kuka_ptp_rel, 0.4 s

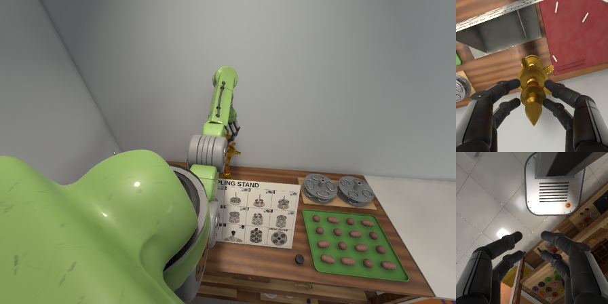R joints -10 -48 15 120 147 104 68, 192 -176 807, 0 0 -100, 0 100 0, 29, tips 18 -23 147, 18 23 146, -18 23 146, -18 -23 147. L joints 42 38 65 11 63 -151 -43, 493 567 1166, 0 0 -100, -45 90 0, 38, tips 18 27 147, 18 -27 146, -18 -27 147, -18 27 146. Torso joints 800. Base. Head 50 42. Camera 86 65 1653, 48 57 -67, 77 -64 0

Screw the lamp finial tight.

R: PTP_REL {A1 0.05, A2 -0.14, A3 0.15, A4 0.22, A5 -0.14, A6 0.32, A7 -0.20}
L: PTP_REL {A1 -0.11, A2 -0.22, A3 1.22, A4 -1.13, A5 -1.04, A6 1.03, A7 7.06}
L: GRIP(37.9)
SET_torso({t1 -1.5})
